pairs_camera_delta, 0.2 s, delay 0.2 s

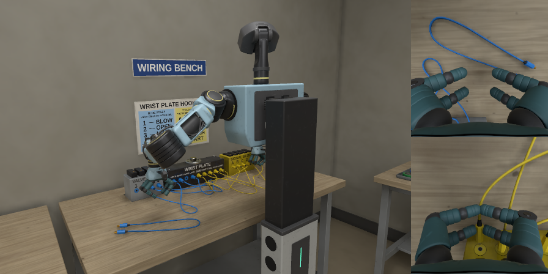R 341 189 1780, 9 99 10, -82 13 -56, 0, tips 19 -5 110, 19 7 110, -19 11 107, -19 -12 107. L -192 251 1153, 8 99 12, -85 13 -52, 34, tips 19 25 110, 19 -25 110, -19 -25 109, -19 25 109. Base. Camera 574, -3 -98 -19

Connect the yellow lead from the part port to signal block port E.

R: position x=-4 y=+0 z=+2 thumb thumb_x=+0 thumb_y=+10 thumb_z=-9 index index_x=+0 index_y=-15 index_z=-13 middle middle_x=+0 middle_y=-11 middle_z=-8 ring ring_x=+0 ring_y=+11 ring_z=-8 | L: position x=+0 y=+0 z=+0 rotation rx=+0.1 ry=+0.0 rz=+0.0 grip=+1 thumb thumb_x=+0 thumb_y=+1 thumb_z=+0 index index_x=+0 index_y=-1 index_z=+0 middle middle_x=+0 middle_y=-1 middle_z=+0 ring ring_x=+0 ring_y=+1 ring_z=+0
